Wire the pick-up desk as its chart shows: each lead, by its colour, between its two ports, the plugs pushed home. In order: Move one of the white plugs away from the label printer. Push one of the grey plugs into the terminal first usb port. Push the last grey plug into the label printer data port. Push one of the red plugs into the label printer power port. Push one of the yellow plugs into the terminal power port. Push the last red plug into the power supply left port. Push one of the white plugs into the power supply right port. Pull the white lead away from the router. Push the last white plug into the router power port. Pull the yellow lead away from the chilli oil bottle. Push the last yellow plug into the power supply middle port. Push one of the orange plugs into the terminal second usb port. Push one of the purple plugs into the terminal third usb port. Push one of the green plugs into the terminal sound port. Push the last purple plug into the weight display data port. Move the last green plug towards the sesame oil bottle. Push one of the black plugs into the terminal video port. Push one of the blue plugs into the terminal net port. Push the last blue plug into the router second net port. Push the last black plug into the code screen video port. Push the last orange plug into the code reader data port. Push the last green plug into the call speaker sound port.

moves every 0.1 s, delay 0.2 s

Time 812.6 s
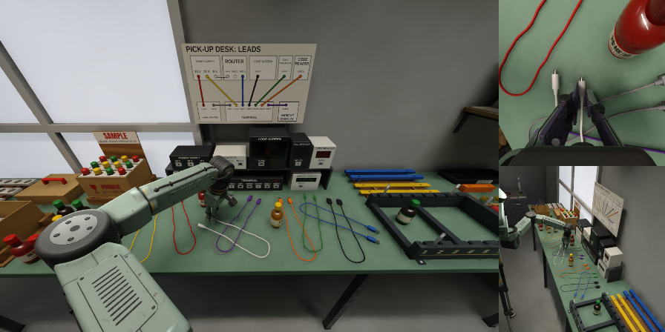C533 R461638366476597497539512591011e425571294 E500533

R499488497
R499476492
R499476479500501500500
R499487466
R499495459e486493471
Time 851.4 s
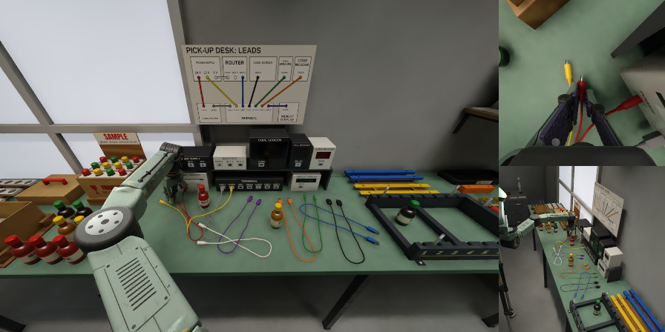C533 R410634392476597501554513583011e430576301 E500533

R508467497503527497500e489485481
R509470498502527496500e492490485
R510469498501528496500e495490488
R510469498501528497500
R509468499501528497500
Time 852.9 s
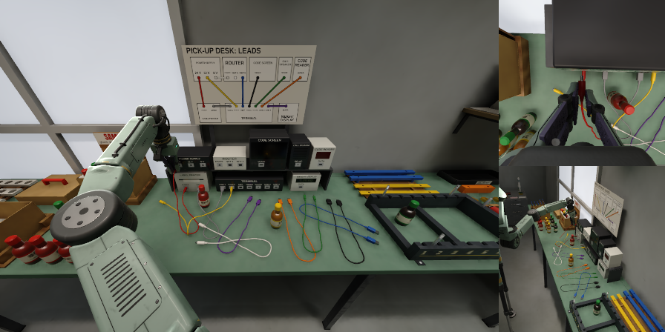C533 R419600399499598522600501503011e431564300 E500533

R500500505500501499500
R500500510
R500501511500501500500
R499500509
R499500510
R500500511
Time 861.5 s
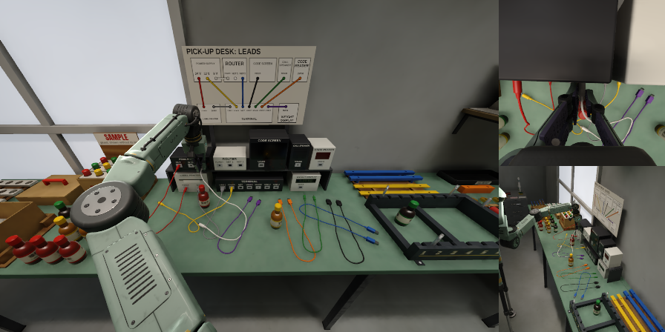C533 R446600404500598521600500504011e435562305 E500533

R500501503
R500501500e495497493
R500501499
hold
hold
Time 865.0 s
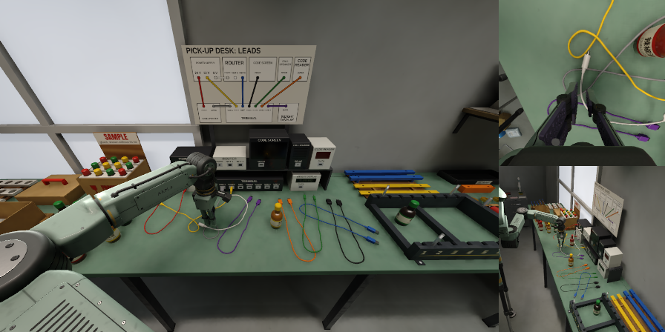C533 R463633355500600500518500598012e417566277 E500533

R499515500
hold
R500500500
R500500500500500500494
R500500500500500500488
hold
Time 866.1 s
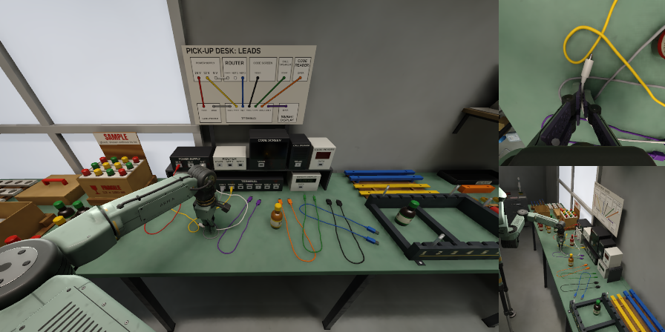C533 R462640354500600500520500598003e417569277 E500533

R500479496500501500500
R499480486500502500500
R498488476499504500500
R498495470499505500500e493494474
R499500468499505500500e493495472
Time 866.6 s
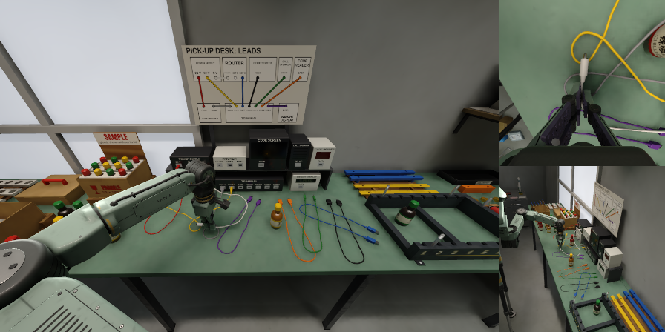C533 R462634350500600501522500598002e415566271 E500533

R499505471500504500500e494500475
R499511477500504500500e495505481
R499516487e497507491
R499517496
R500511499
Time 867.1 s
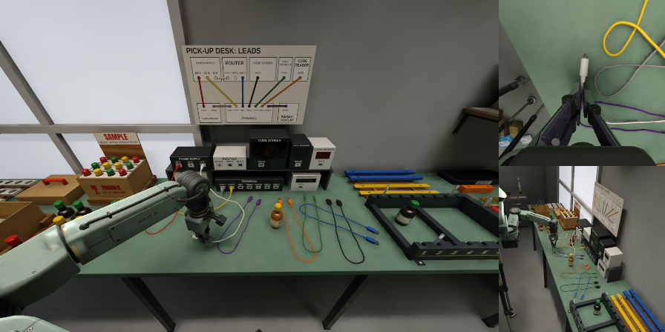C533 R462635337500600501529500596002e413566261 E500533

hold
R500500500
hold
R500500500500500500518
hold
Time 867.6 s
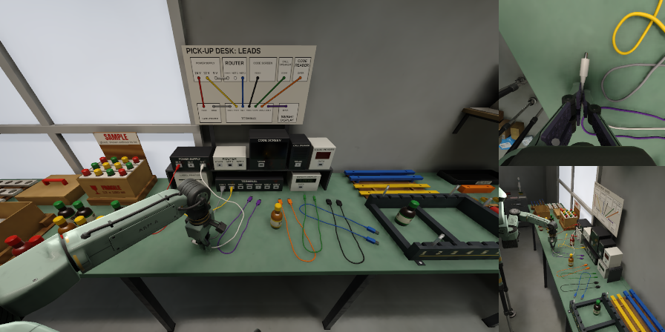C533 R461640335500600500530500595002e412568260 E500533

R500500500
hold
hold
hold
R500498500
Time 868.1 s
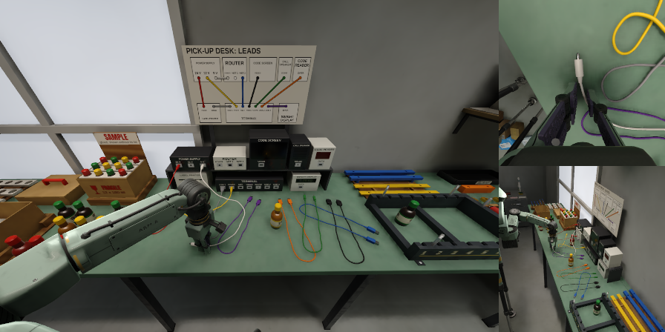C533 R461640336500600500530500595020e412568260 E500533

R500488500
R499478501499501501500
R493472503498504506500
R487474505497507511500e509473512
R482482508497509515500
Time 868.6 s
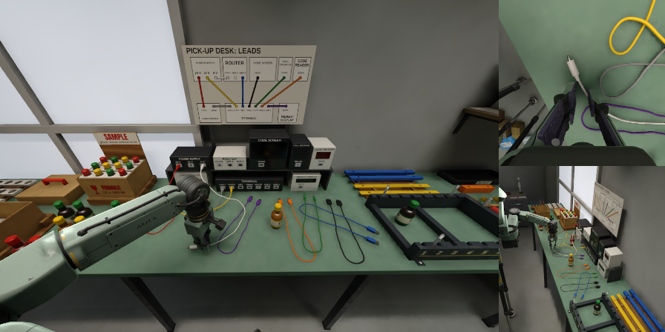C533 R461634336498600499531501595020e413564261 E500533

R481491509497509516500
R487497506498506511500
hold
R499500500500501501500
hold
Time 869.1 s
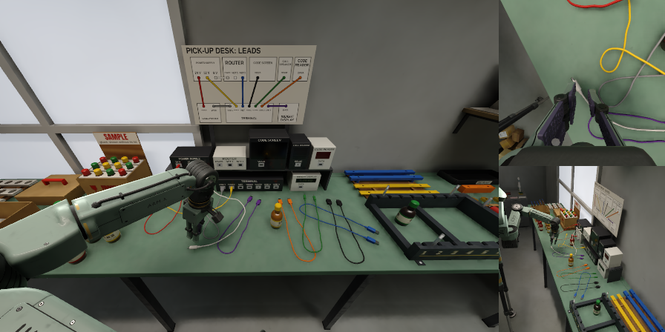C533 R453627339477597497541513590020e417555267 E500533

hold
R501502498500490500500
R501504496500479500500
R502505495500476500500e502497505
R502504495500475500500
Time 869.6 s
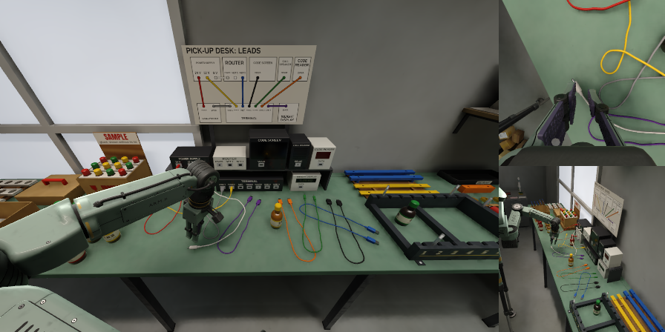C533 R453627339476597495533513593020e417555268 E500533

R502503496500475500500
R501504497500477500500
R501503498500486500500
hold
hold
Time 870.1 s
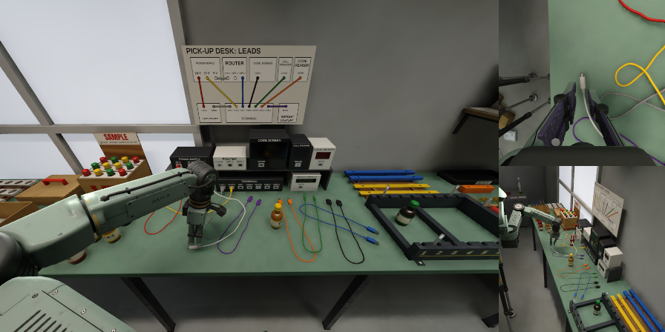C533 R454630336481597485490513599020e418555270 E500533

hold
R498511499500500500500
R497521498500499500500e498508501
R497525499e498509502
R498521500
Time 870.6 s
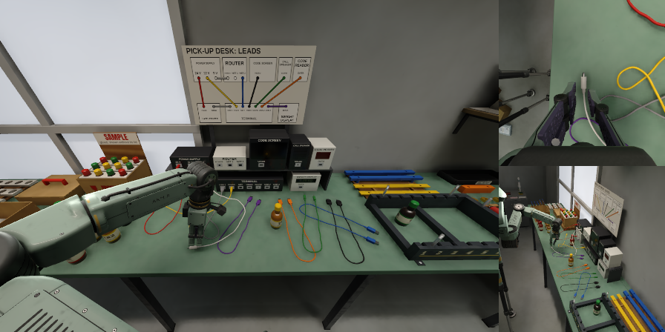C533 R454631336481597485489513598020e418556271 E500533

R499512500
hold
hold
R500502500500500500480
hold
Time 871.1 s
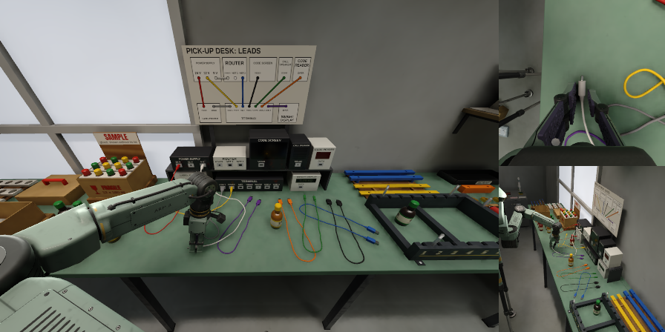C533 R453639336481597485488513598020e417559272 E500533

hold
hold
hold
hold
hold
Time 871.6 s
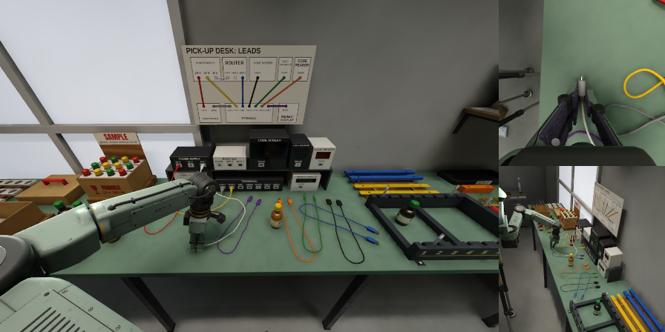C533 R453640336481597485488513598011e417559271 E500533

hold
R501485502500502500500
R502469507500506500500
R504465518501516500500
R506471529502526500500e508489513
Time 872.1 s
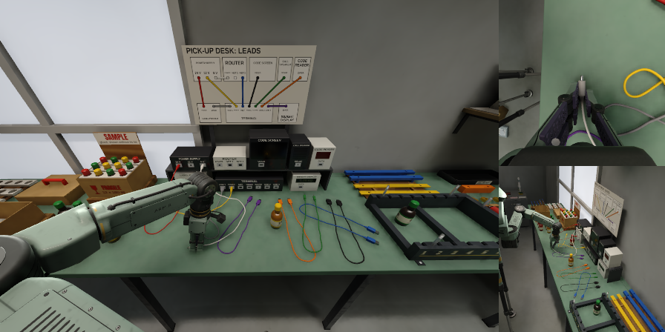C533 R453635337480597486490513599011e418557271 E500533

R508476535502531500500e509491516
R509477537503533500500
R508478536504532500500
R508478536503532499500
R508478537503533499500e506500513
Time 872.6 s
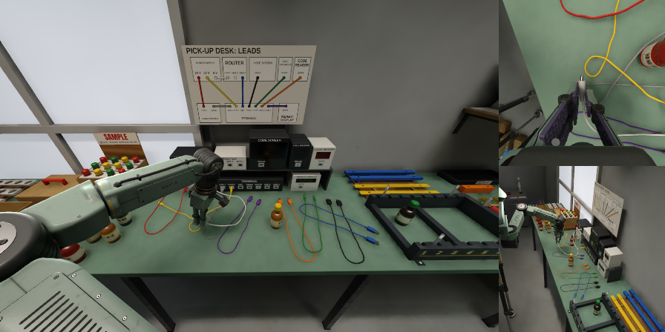C533 R457621353477597500539509592011e421554279 E500533

R508479536503532499500e506500512
R509479536503532499500e505504513
R509479536502532498500e506505515
R509479536502533498500e507505516
R509480536502532498500e509506518
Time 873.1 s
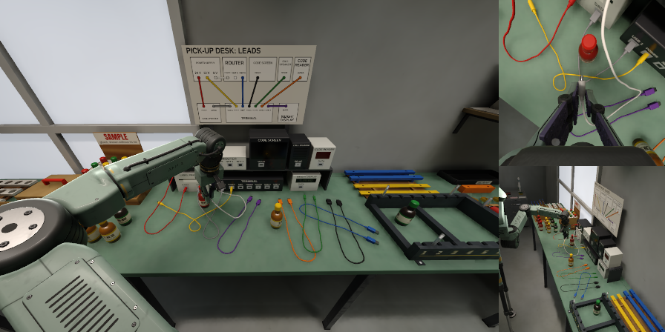C533 R461610371483597515581505559011e424555285 E500533

R508482539502529498500e512508523
R506487539502523498500e515507526
R504493537501514499500e518504526
R501499530501505500500e517502522
R500501518
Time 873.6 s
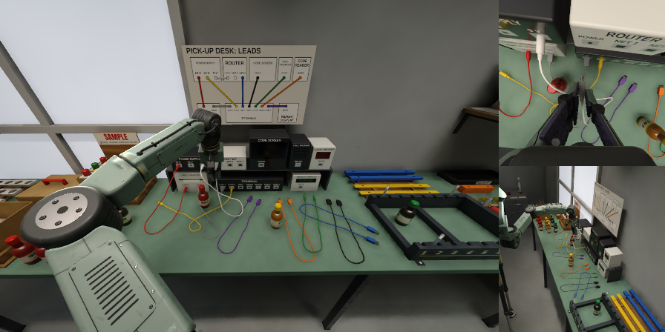C533 R465600393499597522600499506011e432558299 E500533

hold
hold
hold
R500500505500501500500
R499500511500502500500
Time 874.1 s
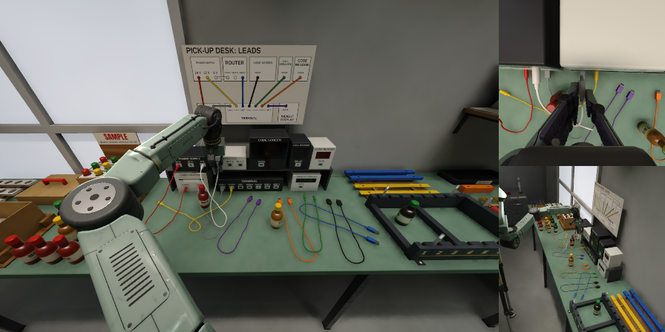C533 R466600399499597523600500504011e435558302 E500533

R500501512
R500501511
R500501511
R500501512
hold
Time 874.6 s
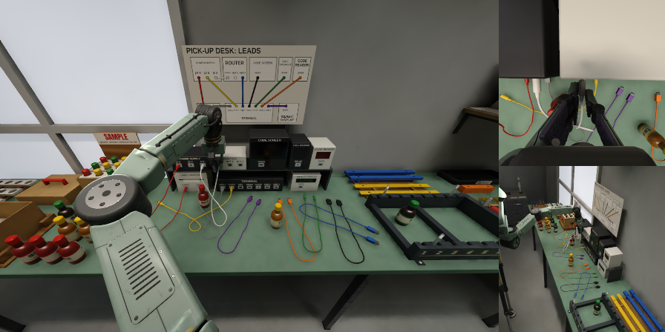C533 R465600403500597522600500502011e438559306 E500533

hold
R499502504
R499502501
hold
R500501501
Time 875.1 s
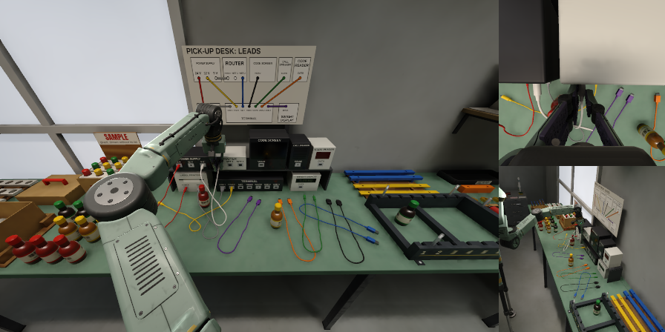C533 R465600404500598522600500502011e439560307 E500533

hold
hold
R500501501500500500515
R500501501500500500512
hold
hold
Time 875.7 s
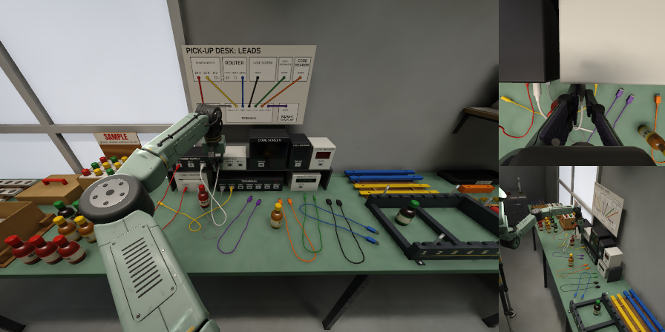C533 R465600404500597523600500502015e439560307 E500533

hold
hold
R499494496500499500500
R497482488500498500500
R489479477498491500493e490484482
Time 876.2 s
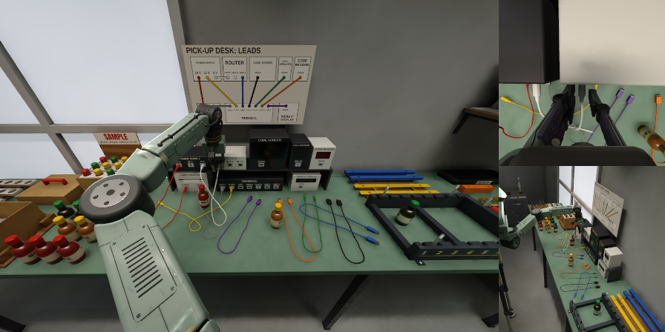C533 R465600404500597523600500502023e438560306 E500533

R478489466496482500500e484485475
R469499458495475499500e478490468
R466503456494473498500e478494467
R466506456493471497500e480497468
R466512458494470497500e482499470
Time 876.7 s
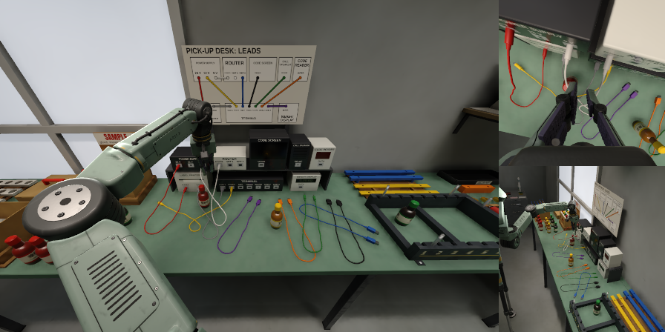C533 R454595386494599516594500535016e429553292 E500533

R468523467494471497500
R470537479494473496500
R475547492495476496500
R478552500497478496500e493523500
R482549503498482497500e496521504
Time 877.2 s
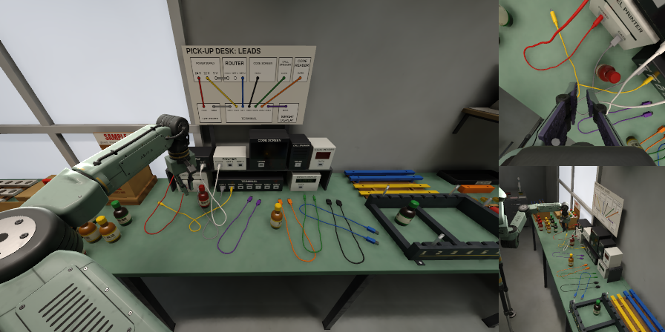C533 R439606372496600504568500573016e422556282 E500533

R486542504498485498500e497521503
R490530503499489498500e498516503
R495514501
R499502500500499500500
hold
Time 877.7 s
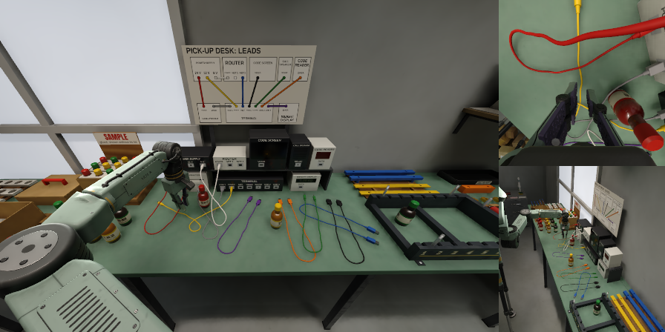C533 R431628373500600500545500589016e420568283 E500533

hold
R500514500500503500500
R500528499500506500500
R500532499500505500500
R500525499501503500500
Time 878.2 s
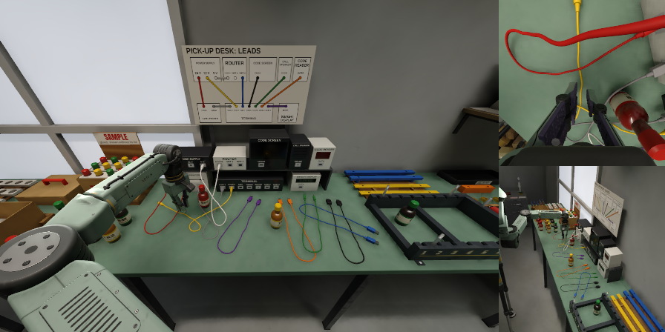C533 R431632373500600500547500588016e419569284 E500533

R500513499
R500504500
hold
R500501500500500500484
hold
hold
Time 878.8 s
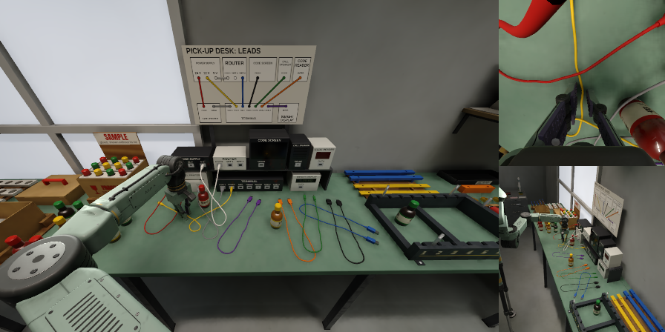C533 R431640372500600500551500586016e418575283 E500533

hold
hold
hold
hold
hold
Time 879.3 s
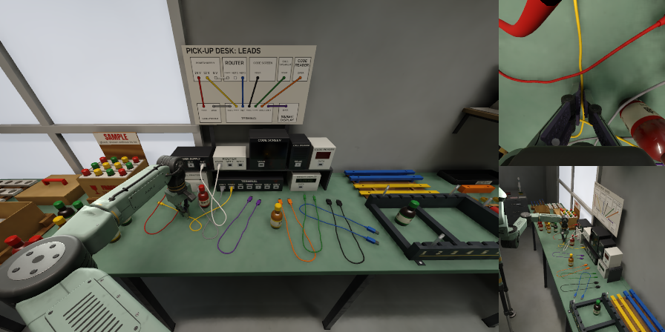C533 R431640372500600500551500586004e418575283 E500533

R504489496500501500500e500489498
R508480490500503500500
R514479482500505500500
R517485475499506500500
R518490471499508500500
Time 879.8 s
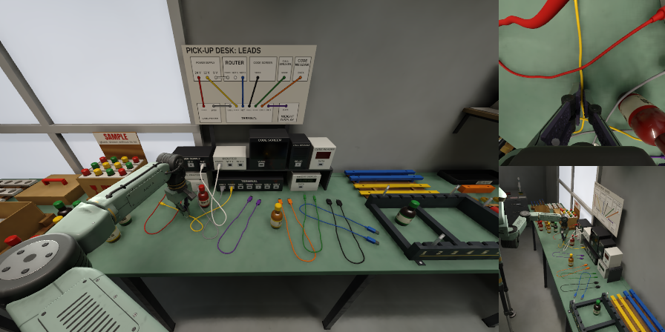C533 R433636371500600501553499585003e418572281 E500533

R518493469499510500500
R516497468499512499500e493496476
R514501466499514499500e493496473
R510504464500516499500
R508507464500518500500
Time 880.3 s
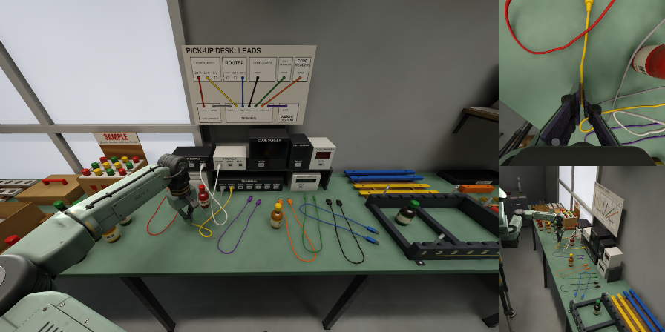C533 R442631355499600501566500575003e414568269 E500533

R507510465499518500500
R506512468499517500500e496506475
R504516474499514500500e497506479
R502517483499510500500e498507487
R501511492
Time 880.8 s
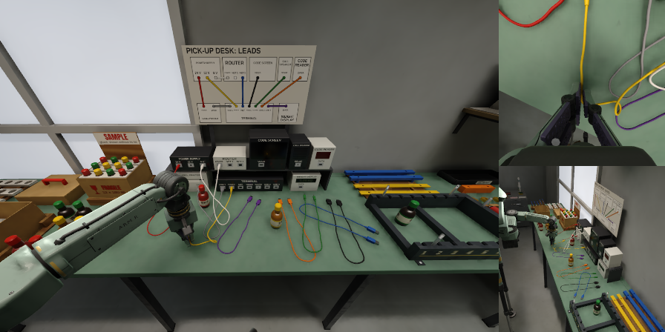C533 R446635337500600501586500551003e411571253 E500533

R500504497
hold
R500500500
hold
hold
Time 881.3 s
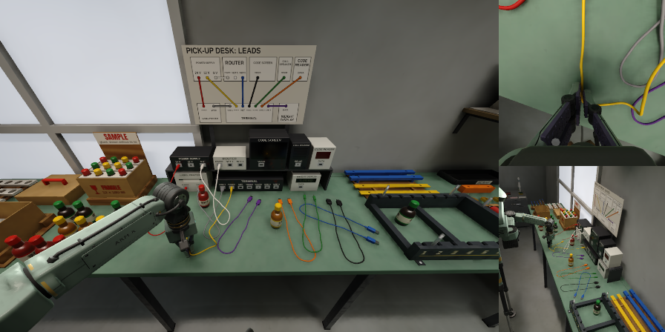C533 R447640332500600500590500543003e410572250 E500533

hold
R500500500500500500516
hold
hold
hold
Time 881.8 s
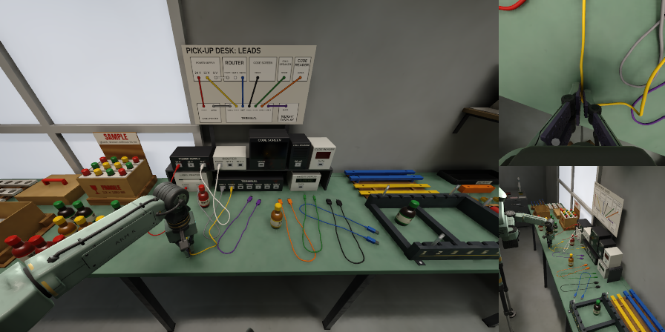C533 R447640332500600500590500543006e410572250 E500533

hold
hold
R500498500
R500486500
R499475502
